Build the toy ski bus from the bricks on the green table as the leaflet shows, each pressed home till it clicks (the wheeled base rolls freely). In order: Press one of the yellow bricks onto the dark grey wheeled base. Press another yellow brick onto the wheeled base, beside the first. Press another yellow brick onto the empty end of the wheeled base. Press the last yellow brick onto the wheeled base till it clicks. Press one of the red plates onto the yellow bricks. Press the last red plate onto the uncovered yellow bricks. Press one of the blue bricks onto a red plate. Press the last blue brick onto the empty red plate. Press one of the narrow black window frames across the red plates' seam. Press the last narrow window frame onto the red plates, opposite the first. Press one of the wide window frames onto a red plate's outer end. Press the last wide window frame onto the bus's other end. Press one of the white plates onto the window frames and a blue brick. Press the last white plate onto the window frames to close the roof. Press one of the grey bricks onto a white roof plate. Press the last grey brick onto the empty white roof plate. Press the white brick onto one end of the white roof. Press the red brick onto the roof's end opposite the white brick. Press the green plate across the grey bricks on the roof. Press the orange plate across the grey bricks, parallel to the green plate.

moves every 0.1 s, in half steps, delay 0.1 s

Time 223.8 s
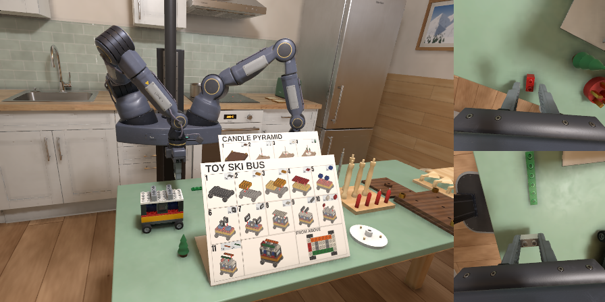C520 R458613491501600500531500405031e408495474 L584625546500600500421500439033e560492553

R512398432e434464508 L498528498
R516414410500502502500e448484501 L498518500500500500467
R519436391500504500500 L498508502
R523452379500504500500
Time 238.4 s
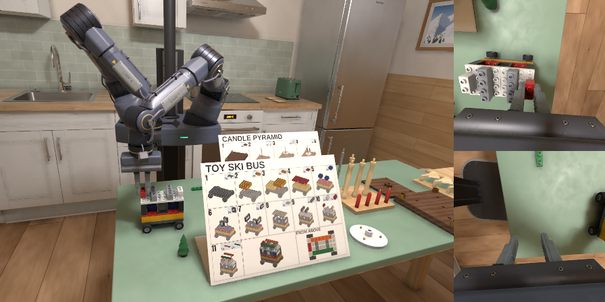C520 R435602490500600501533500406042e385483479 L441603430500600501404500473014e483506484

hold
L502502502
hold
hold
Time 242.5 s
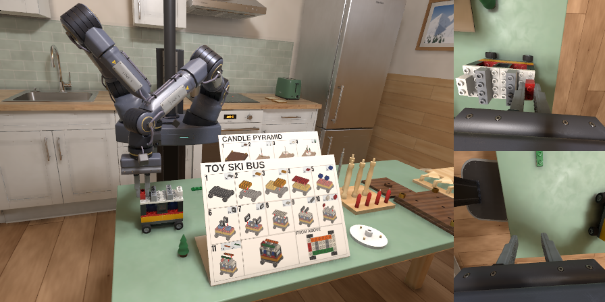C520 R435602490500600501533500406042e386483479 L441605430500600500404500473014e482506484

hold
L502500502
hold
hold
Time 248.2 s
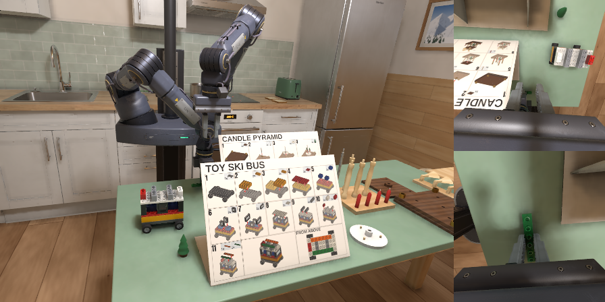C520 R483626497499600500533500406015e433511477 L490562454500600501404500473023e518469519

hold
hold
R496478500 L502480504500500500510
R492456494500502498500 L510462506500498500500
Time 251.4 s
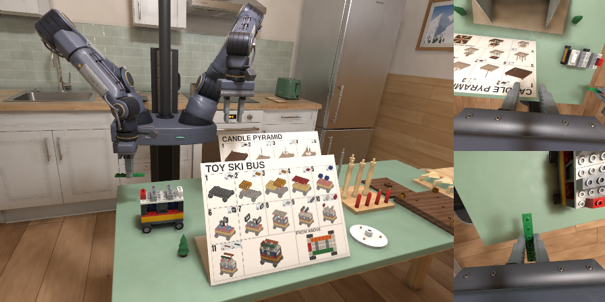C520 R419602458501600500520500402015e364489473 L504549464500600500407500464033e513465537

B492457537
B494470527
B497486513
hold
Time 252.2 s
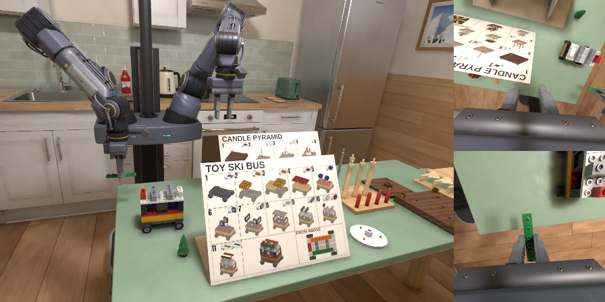C520 R415602457501600500528500404015e359489467 L499549469500600500410500457033e502465544

hold
hold
R510484494 L515498524
R526470481 L529500549
R551470465 L546508577
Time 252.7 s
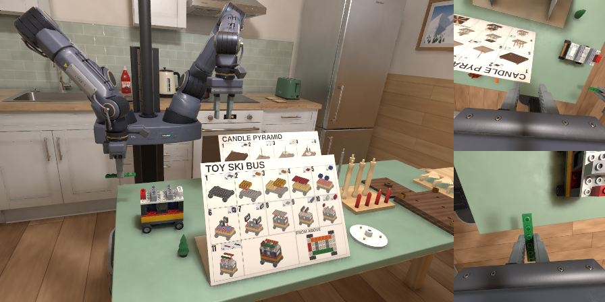C520 R416600455501600500527500404015e359489467 L501549472500600500410500457033e502463548

R575480450500500502500 L556522595
R592486440 L561538598
R598488435498500502500 L556554597
R598488433 L550570589
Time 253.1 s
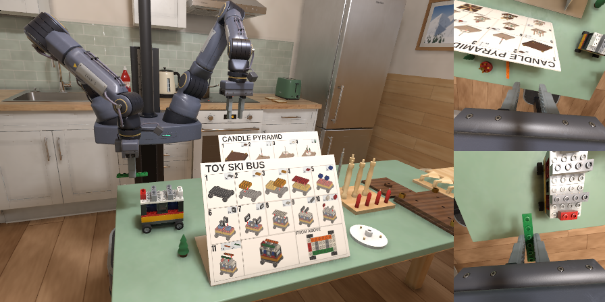C520 R433596444499600501527501404015e373496463 L513556492500600500410500457033e501460562

R598488431 L546588585
R586494440498502500500e578558490 L540602569
R567502454 L533610555
R537514473 L523622545
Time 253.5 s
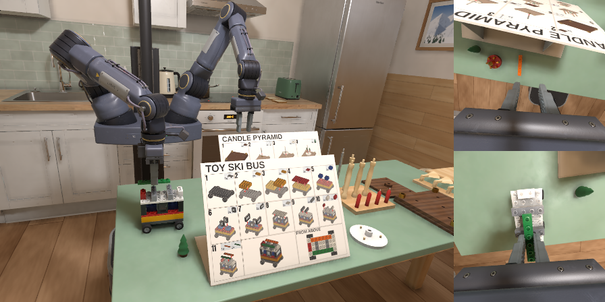C520 R453594430498600500527501404015e390507461 L522576508500600500410500457033e507463561

R510522492 L515622534
R498516498 L511626524
L510632516
L508616506
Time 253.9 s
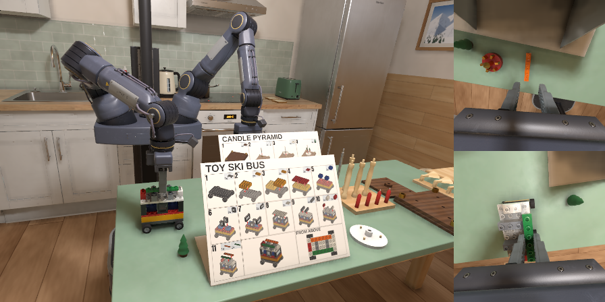C520 R457598428499600500527500404015e392510461 L526604515499600500410499457033e519477546

R496498502 L504596500
L500568498
L498546500
L498524502
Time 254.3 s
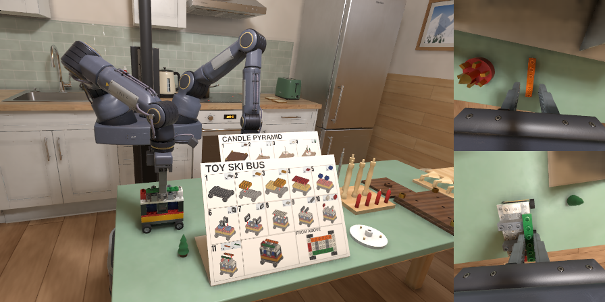C520 R457598428499600499527500404015e392510461 L527623515499600500410500457033e524489535

hold
hold
hold
hold
L498498500
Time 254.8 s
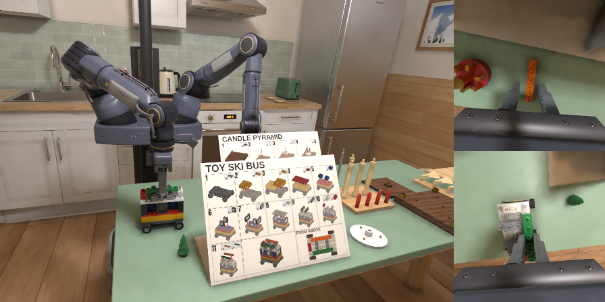C520 R456598428499600500527500404015e392510461 L527625515500600500410500457033e524490534

hold
L498498498
hold
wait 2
L494508502500502498500
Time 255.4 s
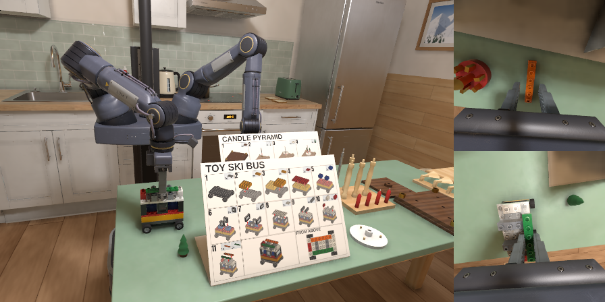C520 R456598428499600500527500404015e392510461 L527625515500600500410500457033e524490534

L492518500
L494524500
L496524500
L496518502
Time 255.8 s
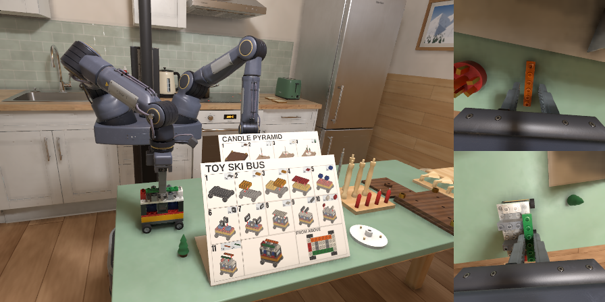C520 R456598428499600500527500404015e392510461 L526630514500600500409500458033e524494529

L496510502
L498504500500500500500
L498500500
hold
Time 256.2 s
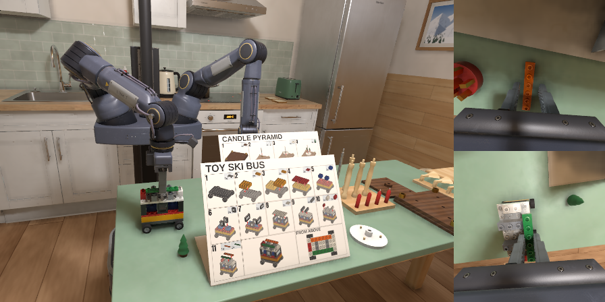C520 R456598428499600500527500404015e392510461 L526632515500600500409500458033e524495528

L498498502500500500467
hold
L498498500
hold
hold
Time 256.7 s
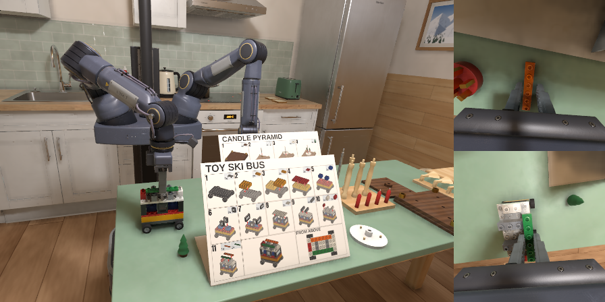C520 R456598428499600500527500404015e392510461 L526631514500600500409500458018e524495528

hold
L498496502
L498490502
L498480502
L500470500
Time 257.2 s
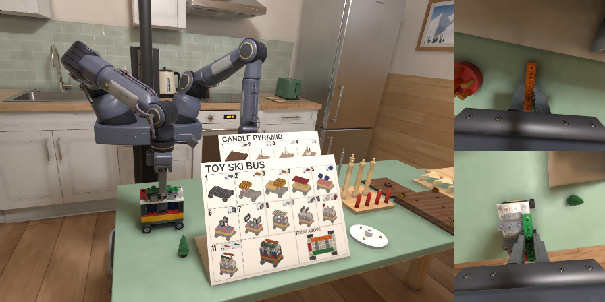C520 R456598428499600500527500404015e392510461 L526630514500600500409500458015e524494529

L500464500e503476530
L498476502
hold
hold
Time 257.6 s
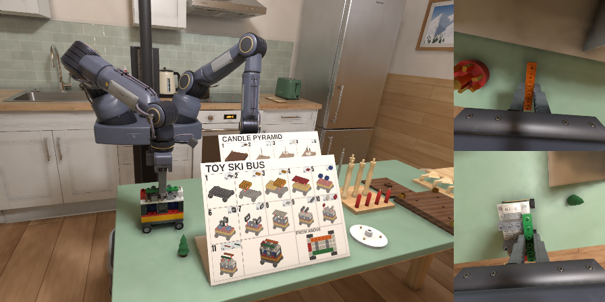C520 R456598428499600500527500404015e392510461 L526625515500600500409500458015e524490533

R498504504 L498478500500514500500
R496508506500498498500 L494452500500528500500
R496508506 L482424498500546500500
R496506502 L466408493500560500500
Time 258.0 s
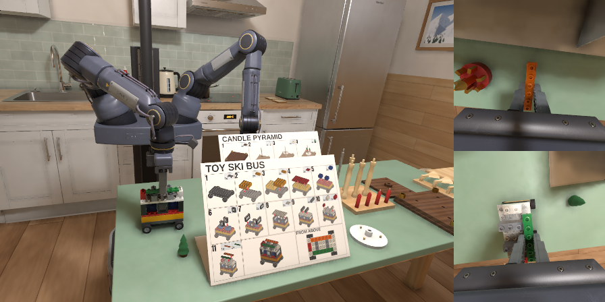C520 R456599429499600500527500404015e391510460 L526618514500600500404500471015e522483541

R498506502 L450406485500568500500
R498504502 L433414478500572500500
R498502502 L417428470500572500500
L405440462500572500500
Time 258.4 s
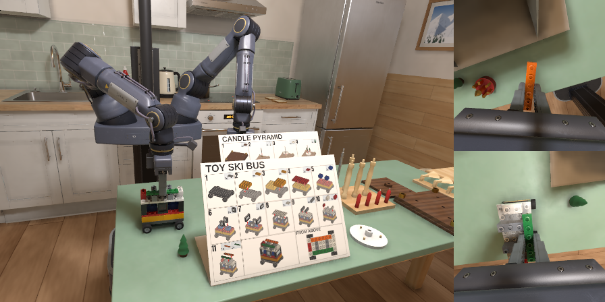C520 R456600429500600499527500404015e391511460 L514599510501600500402501522015e514471550

L397452461502572502500
L395464463502570502500
L397476461500570502500
L399486459498570500500
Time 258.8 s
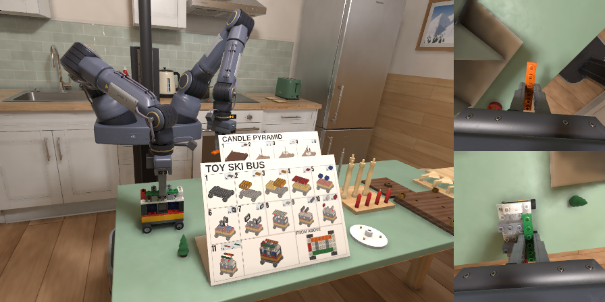C520 R456600429500600499527500404015e391511460 L493590501500600500428500569015e510469545

L409492462498562500500e495520448
L421494470500552500500e495520450
L439496478500540502500
L458498485500528502500
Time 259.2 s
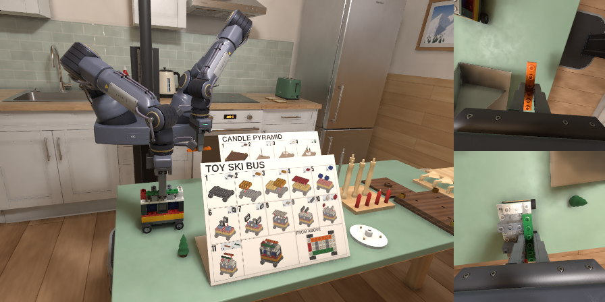C520 R456600429500600499527500404015e391511460 L475588494500600500464500593015e508473535

L478498493500514500500
L492498498
hold
hold
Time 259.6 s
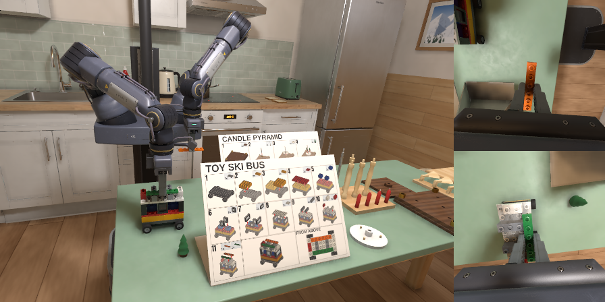C520 R456600429500600499527500404015e391511460 L471588492500600500473500596015e507473533

hold
hold
L500500502
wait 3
R498506502
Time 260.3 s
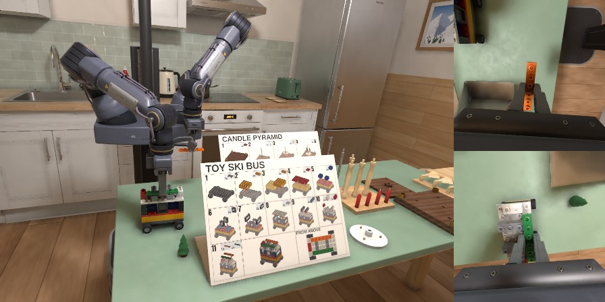C520 R456600429500600499527500404015e391511460 L471588492500600500473500596015e507473533

R498510504
R498512504
R496510504
R496514504
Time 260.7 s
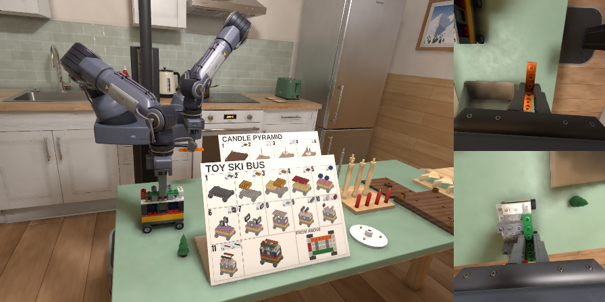C520 R456601429500600499527499404015e392511460 L471588492500600500473500596015e507473533

R498516504
hold
R496514504
R494510504
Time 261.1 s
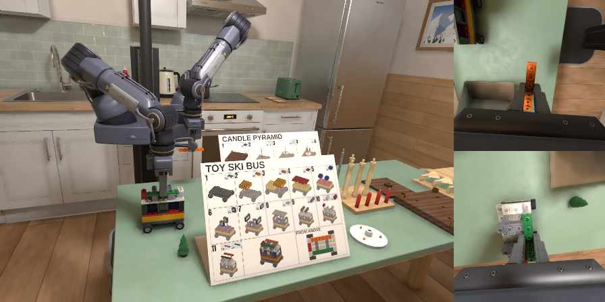C520 R457601429500600499527499404015e392511460 L471588492500600500473500596015e507473533

R494504504
hold
hold
R498504504502500502515
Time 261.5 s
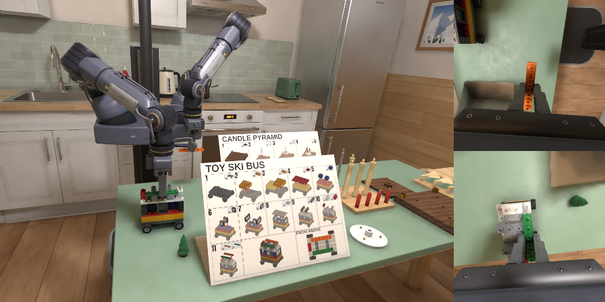C520 R456601429500600499527499404015e391511460 L471588492500600500473500596015e507473533

hold
hold
R496504504500500500500
hold
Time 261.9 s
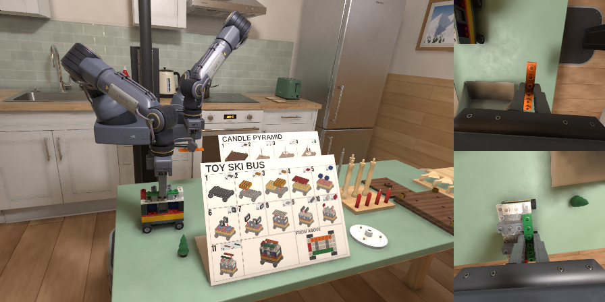C520 R456602429499600500527500404025e392511460 L471588492500600500473500596015e507473533

hold
R500494502
R500476502
R492458506 L498498498
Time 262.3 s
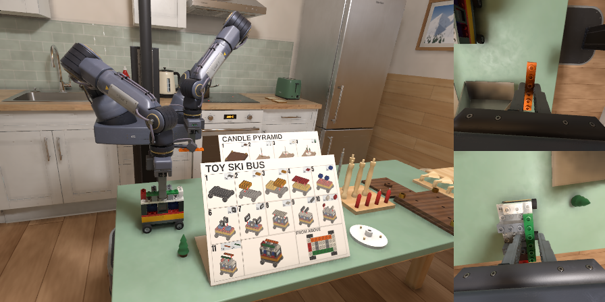C520 R456600429499600500527500404030e392510460 L471588492500600500473500596015e507473533

R461460527 L489498478
R425474552e426446504 L481496454
R402484567e408442508 L474498429
R392492575 L472500405
